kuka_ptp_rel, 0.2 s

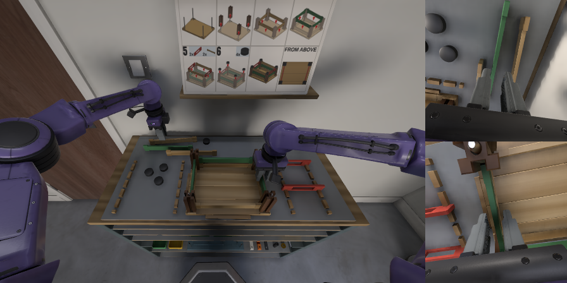R joints 123 52 56 121 -50 -88 88, 426 -190 92, 0 0 -100, 1 100 0, 24. L joints 111 27 57 64 -34 -94 -34, 629 215 111, 0 0 -100, 100 -2 0, 20. Torso joints 755. Base. Camera 131 -1 592, 69 -1 -72, -1 -100 0

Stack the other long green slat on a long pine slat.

R: PTP_REL {A1 2.35, A2 0.38, A3 1.48, A4 -0.41, A5 4.17, A6 -3.47, A7 0.59}
L: PTP_REL {A1 -0.06, A2 -0.03, A3 -0.01, A4 -0.02, A5 -0.04, A6 0.06, A7 -0.01}
